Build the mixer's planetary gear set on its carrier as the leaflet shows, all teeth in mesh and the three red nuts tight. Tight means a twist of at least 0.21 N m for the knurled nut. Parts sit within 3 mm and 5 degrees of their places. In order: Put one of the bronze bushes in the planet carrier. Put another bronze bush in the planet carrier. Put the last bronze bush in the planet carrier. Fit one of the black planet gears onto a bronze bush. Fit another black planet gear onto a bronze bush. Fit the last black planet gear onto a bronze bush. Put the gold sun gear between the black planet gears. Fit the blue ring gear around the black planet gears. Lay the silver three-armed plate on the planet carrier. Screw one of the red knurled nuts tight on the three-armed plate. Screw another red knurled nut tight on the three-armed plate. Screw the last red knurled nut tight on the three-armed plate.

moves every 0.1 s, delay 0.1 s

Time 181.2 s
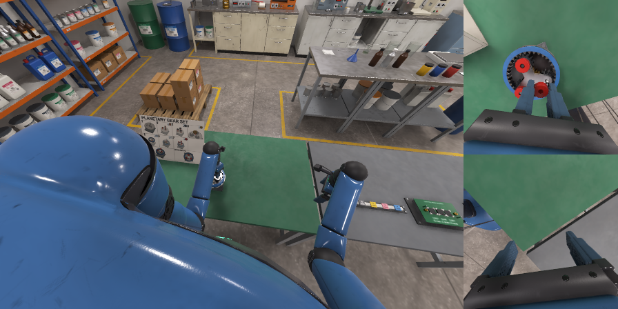C554 R610677322498600508555494583094e576643250 L482696356499600500579500439027e466653279

L505503497500491500500
L502501498
L501500499500499500500
L500500500
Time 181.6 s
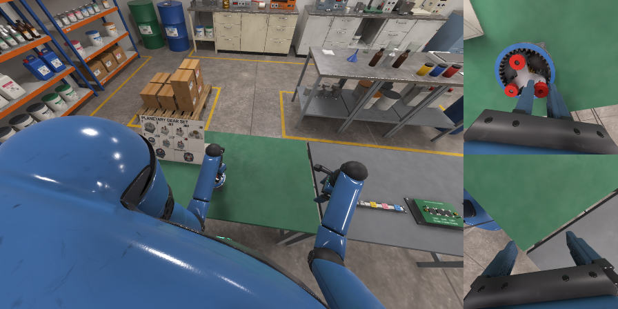C554 R610677322498600508555494583094e576643250 L484697354500600500586500448027e466653278

hold
hold
L500504500
L500508499
L500510499
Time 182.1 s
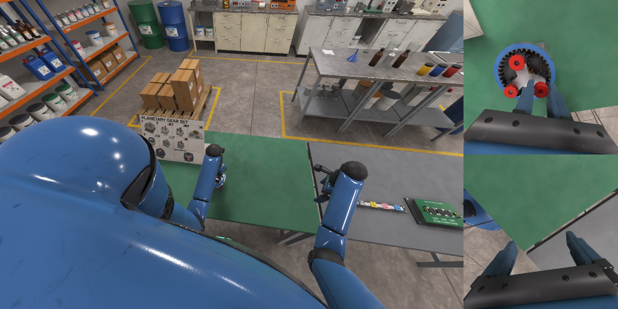C554 R610677322498600508555494583094e576643250 L484698354500600500586500449027e466653278

L500508500
L500505500
hold
hold
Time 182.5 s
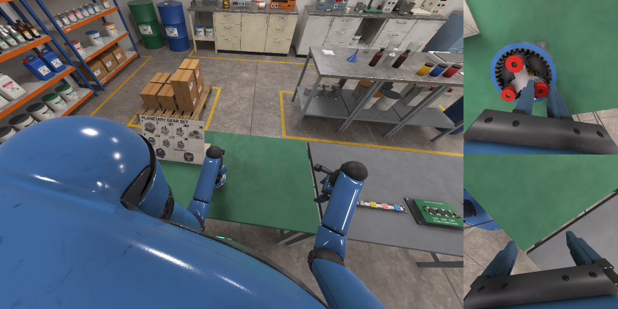C554 R610677322498600508555494583094e576643250 L484701354500600500586500449027e466653277

hold
hold
L500501500500504500500
L500501500500523500500
L500501500500544500500
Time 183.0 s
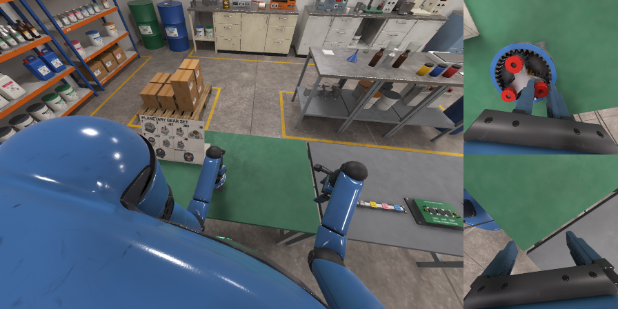C554 R610677322498600508555494583094e576643250 L484701354500600500582500443027e466653277

L500501500500554499500
L500501500500556499500
L500501500500556500500
L500501500500556500500
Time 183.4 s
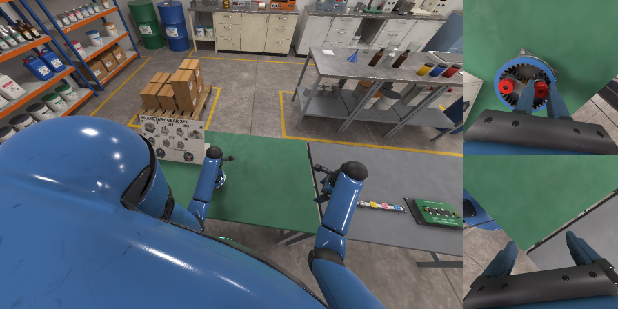C554 R610677322498600508555494583094e576643250 L484701354500600500517500401027e466653277

L500501500500556500500
L500500500500556500500
L500500500500556500500
L500500500500555500500
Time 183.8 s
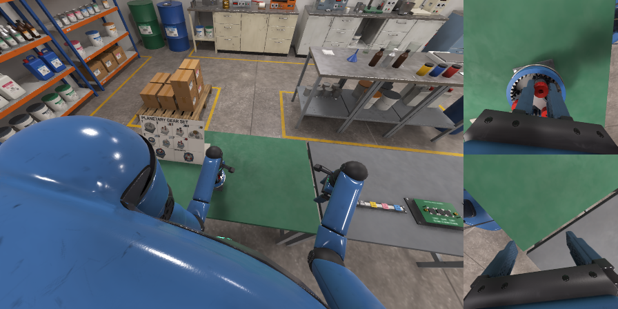C554 R610677322498600508555494583094e576643250 L484701354500600500438500422027e466653277

L500500500500555500500
L500500500500555500500
L500500500500555500500
L500500500500555500500
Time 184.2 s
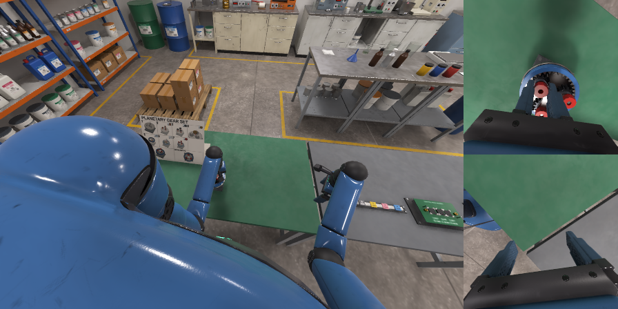C554 R610677322498600508555494583094e576643250 L484701354500600500400500494027e466653277

L500500500500555500500
L500500500500555500500
L500500500500555500500
L500500500500555500500
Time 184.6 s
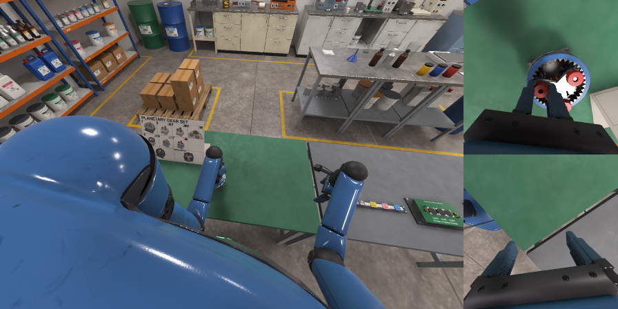C554 R610677322498600508555494583094e576643250 L484701354500600500428500570027e466653277

L500500500500555500500
L500500500500555500500
L500500500500556500500
L500500500500556500500
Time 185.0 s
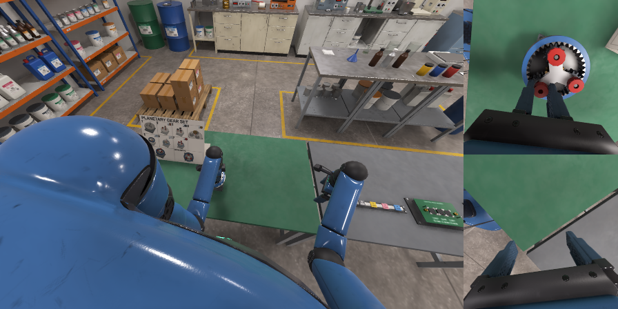C554 R610677322498600508555494583094e576643250 L484701354500600500504500600027e466653277

L500500500500555500500
L500500500500555500500
L500500500500555500500
L500500500500553500500
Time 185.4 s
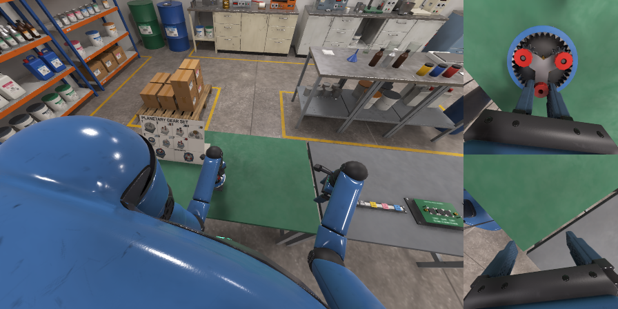C554 R610677322498600508555494583094e576643250 L484701354500600500577500564027e466653277

L500500500500544500500
L500500500500532500514
L500500500500517500507
hold
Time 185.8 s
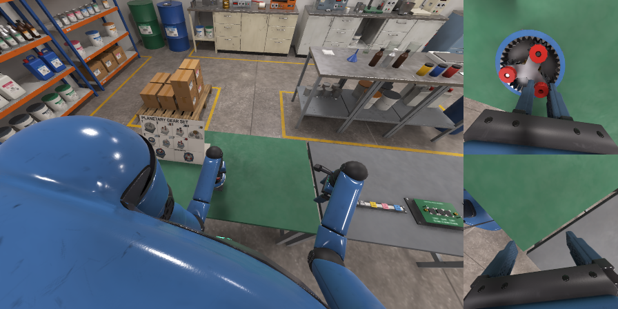C554 R610677322498600508555494583094e576643250 L484701354500600500599500511027e466653277

hold
L500500500500500500500
hold
L500499500500496500500
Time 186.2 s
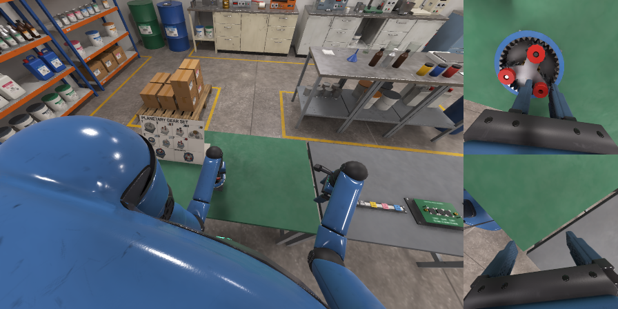C554 R610677322498600508555494583094e576643250 L484702354500600500600500509034e466653277

L500499500500477500500
L500500500500457500500
L500500500500448500500
L500500500500446500500
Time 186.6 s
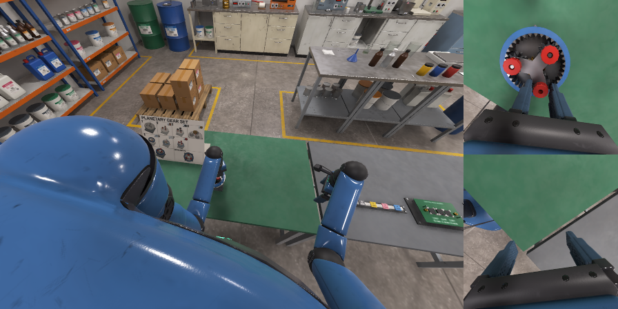C554 R610677322498600508555494583094e576643250 L484702354500600500587500550034e466653277

L500500500500446500500
L500500500500446500500
L499499500500446500500
L499499499500446500500
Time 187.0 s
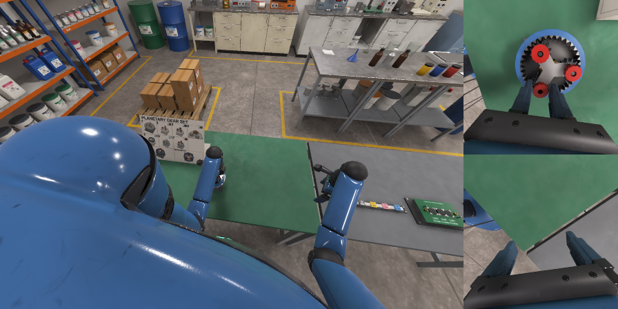C554 R610677322498600508555494583094e576643250 L484702354500600500522500597034e466653277

L500500499500446500500
L500500500500446500500
L500500500500446500500
L500500500500446500500
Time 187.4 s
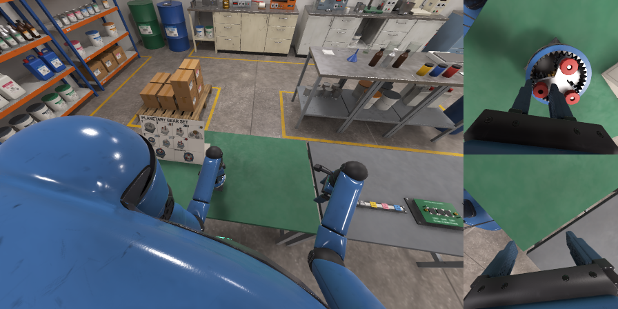C554 R610677322498600508555494583094e576643250 L484701354500600500444500583034e466653277

L500500500500446500500
L500500500500446500500
L500499500500446500500
L500499500500446500500
